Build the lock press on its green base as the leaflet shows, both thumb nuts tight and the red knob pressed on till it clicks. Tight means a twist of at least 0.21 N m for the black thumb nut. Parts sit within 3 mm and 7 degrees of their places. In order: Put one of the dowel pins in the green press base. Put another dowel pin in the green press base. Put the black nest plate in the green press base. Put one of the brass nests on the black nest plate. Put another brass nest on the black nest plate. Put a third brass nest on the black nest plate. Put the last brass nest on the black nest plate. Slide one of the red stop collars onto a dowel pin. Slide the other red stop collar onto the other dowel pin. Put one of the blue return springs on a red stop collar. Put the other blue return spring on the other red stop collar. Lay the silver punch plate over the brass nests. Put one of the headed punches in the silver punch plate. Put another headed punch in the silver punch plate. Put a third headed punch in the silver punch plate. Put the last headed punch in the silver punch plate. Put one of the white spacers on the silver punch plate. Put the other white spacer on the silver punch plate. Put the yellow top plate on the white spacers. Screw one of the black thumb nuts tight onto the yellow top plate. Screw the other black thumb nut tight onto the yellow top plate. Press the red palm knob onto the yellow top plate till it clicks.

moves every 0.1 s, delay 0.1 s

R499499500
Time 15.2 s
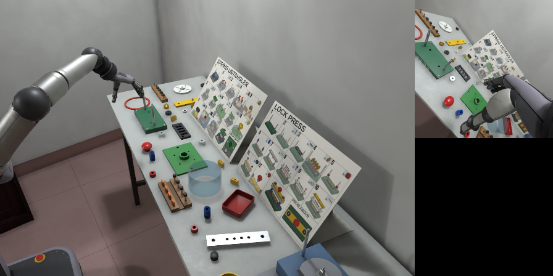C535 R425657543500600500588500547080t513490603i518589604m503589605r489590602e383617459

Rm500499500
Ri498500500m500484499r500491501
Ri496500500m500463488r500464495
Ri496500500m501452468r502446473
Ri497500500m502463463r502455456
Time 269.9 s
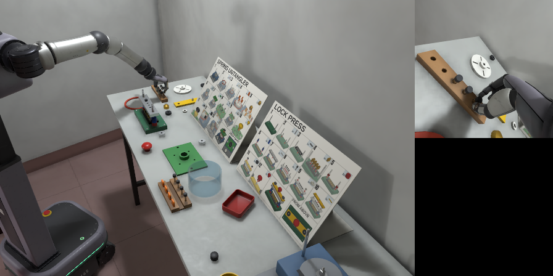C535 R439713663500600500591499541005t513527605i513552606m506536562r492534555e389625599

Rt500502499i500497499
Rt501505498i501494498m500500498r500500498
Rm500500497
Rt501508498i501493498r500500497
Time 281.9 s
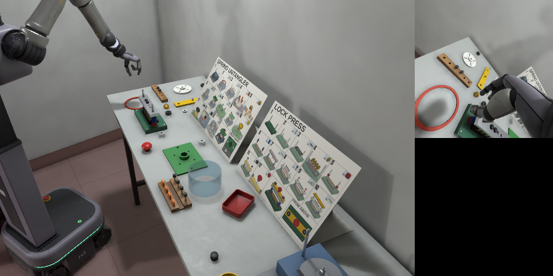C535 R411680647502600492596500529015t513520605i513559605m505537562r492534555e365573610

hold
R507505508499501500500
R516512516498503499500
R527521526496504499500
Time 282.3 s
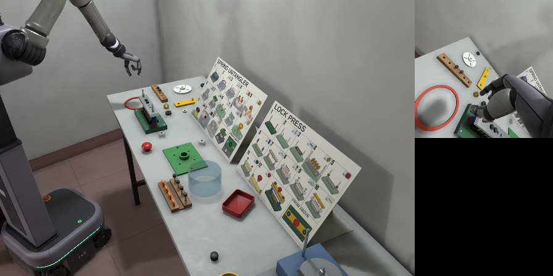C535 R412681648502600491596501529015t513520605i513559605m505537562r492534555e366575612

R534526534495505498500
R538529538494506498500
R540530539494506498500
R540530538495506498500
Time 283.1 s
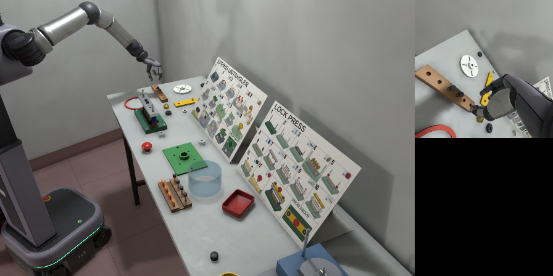C535 R434700669503598479599501517015t513520605i513559605m505537562r492534555e379610624

R503513503
hold
hold
hold
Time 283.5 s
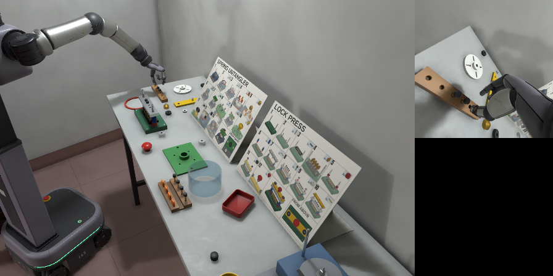C535 R436704670503598479599501516015t513520605i513559605m505537562r492534555e379614625

hold
hold
R498506499500500499500
R498514500
R498519500
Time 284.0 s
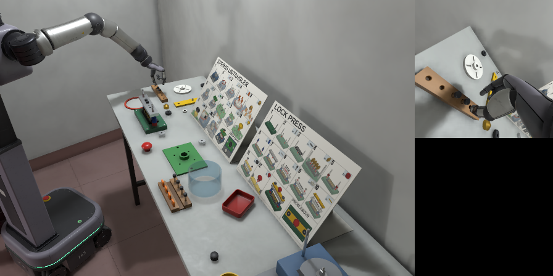C535 R436705670503598479599500516015t513520605i513559605m505537562r492534555e379616625

R498519500
R499516500
R499513499
R499507500
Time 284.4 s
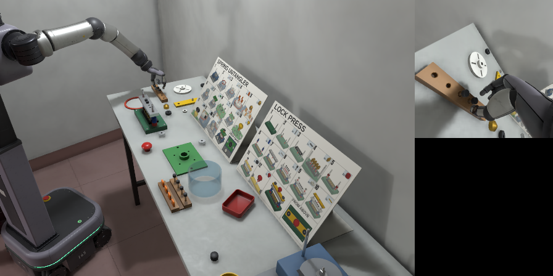C535 R436712670504598479599500516015t513520605i513559605m505537562r492534555e379621626

hold
hold
hold
Rt500505500i500496500
Rt500506500i500495500
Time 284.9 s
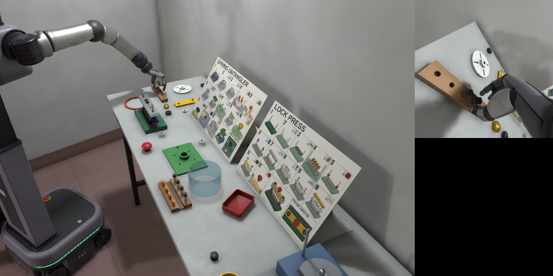C535 R436713670504598479599500516015t513520605i513559605m505537562r492534555e379622626

Ri500495500
Rt499505500i500495500
Rt499505500i500495500
Rt500505500i501495500
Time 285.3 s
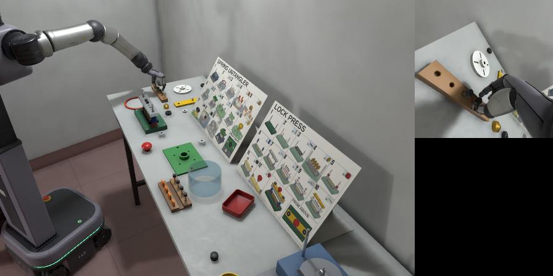C535 R435713670504598479599500516006t513526605i513553605m505537562r492534555e379622626

Ri501494500
Rt501504498i501496498
Rt501506498i501494498m500500497r500500498
hold
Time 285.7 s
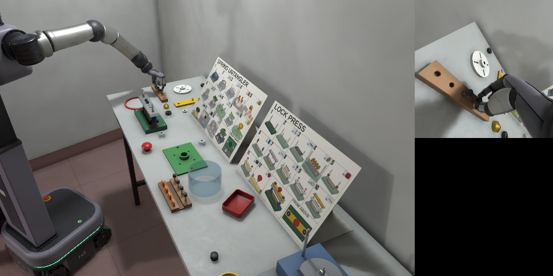C535 R435713670504598479599500516003t513528605i513550605m505537562r492534555e379622626

Rt501509498i501492498r500500497
Rt500509498m500500497
hold
Rm500500497r500500498
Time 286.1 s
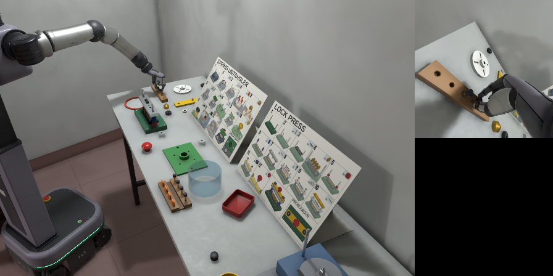C535 R435713670504598479599500516002t513529605i513550606m505537559r492534552e379622626

Rt501507498i501493498
R499497499t501506498r500501498
R499494499
R499488500i500494498r500501500
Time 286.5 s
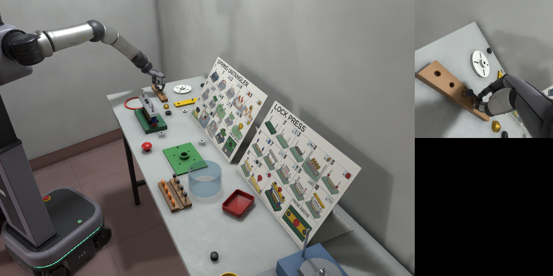C535 R435713670504598479599500516003t512528605i514550606m505537556r492534550e379621626

R499481500m500500501
R498474500
R498472500
R498478500e498481499
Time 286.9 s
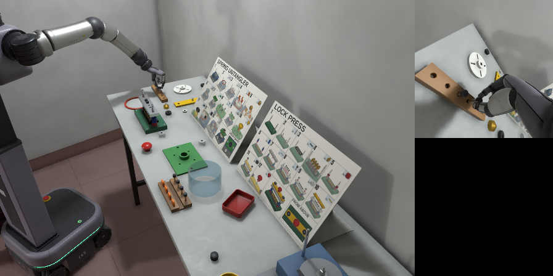C535 R436707670504598479599500516003t512528605i513551606m505537557r492535550e379615625

R499487500
hold
hold
R499498500
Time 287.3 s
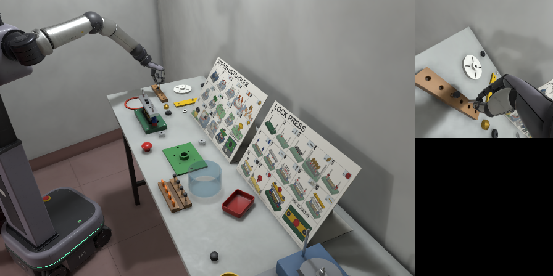C535 R436703670504598479599500516003t512528605i513551606m505537557r492535550e379613625

hold
hold
hold
R498498499
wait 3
